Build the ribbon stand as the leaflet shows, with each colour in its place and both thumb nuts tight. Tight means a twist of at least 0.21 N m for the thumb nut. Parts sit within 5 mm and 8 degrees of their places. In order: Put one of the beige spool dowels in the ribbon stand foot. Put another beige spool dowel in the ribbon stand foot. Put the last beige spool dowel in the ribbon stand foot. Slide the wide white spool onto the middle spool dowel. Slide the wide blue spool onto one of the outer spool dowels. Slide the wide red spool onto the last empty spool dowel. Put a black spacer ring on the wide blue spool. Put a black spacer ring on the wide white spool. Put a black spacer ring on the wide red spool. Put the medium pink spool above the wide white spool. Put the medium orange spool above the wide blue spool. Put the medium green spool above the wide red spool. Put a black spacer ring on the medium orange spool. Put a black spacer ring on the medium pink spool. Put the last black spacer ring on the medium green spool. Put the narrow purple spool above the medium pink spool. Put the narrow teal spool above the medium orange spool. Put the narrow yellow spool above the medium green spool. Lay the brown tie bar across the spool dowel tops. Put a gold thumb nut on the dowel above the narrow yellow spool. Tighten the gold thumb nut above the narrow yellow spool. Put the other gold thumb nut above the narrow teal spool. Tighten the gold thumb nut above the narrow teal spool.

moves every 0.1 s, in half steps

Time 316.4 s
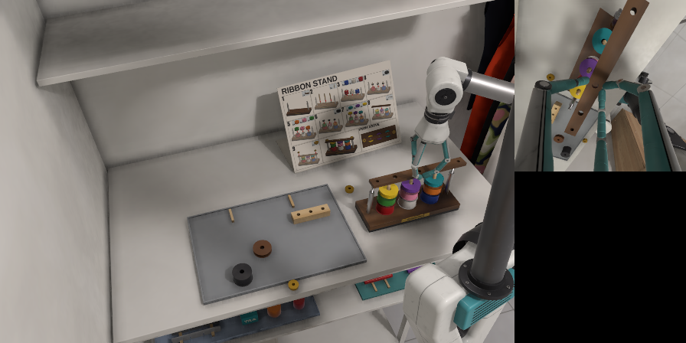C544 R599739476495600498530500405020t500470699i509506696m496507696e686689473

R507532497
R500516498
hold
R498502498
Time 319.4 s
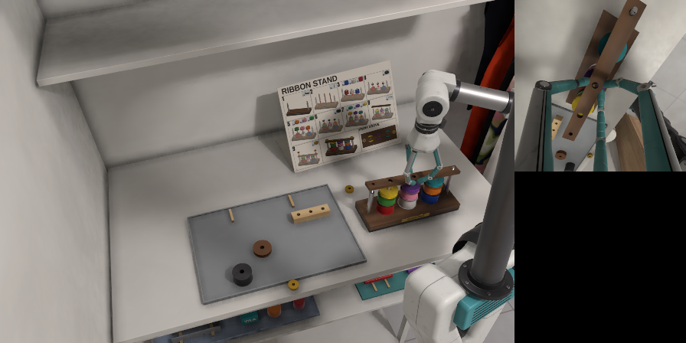C544 R597750482499600499526500403018t500473698i511504696m495505696e684692474

Re505502497
hold
Ri487487493m511485493
Ri488485493
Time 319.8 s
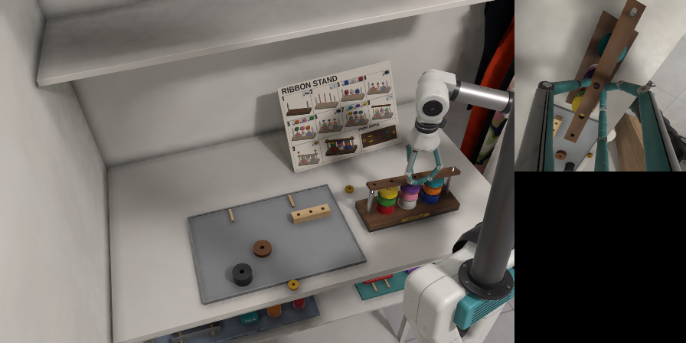C544 R598750482499600499526499403016t500475699i507508696m499507695e684692474

Rm509485494
Ri489485494
R499502496
R499508496t500523493i489484494m509485494
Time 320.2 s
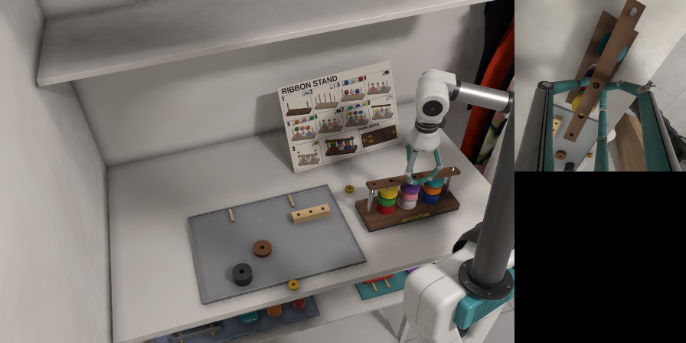C544 R597750482499600499526499403017t500473699i507508696m499507695e684692474

R499512496
R498498498i490483493m508484494
R500496498
Ri491483494m507484495
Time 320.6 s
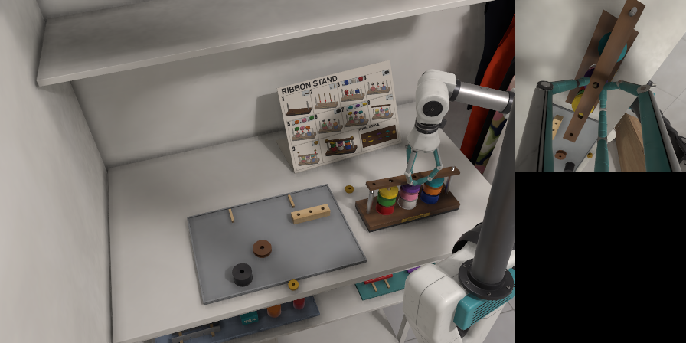C544 R597750482499600499526500403018t500472699i507507696m499508695e684692474

hold
Rm506483495
hold
Rt500526492i492483494m505483495
hold
R498500498
Ri493483494m504483495
hold
R498500498500502498500i494482495m503483496
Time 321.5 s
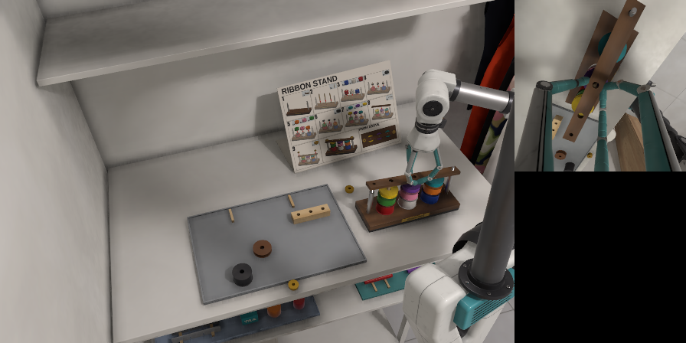C544 R597750482499600499526499403019t500471699i508507696m499507695e684692474

hold
Rt500527492i495482495m502483496
R498500500
R498500500500502500500i495482495m501482496
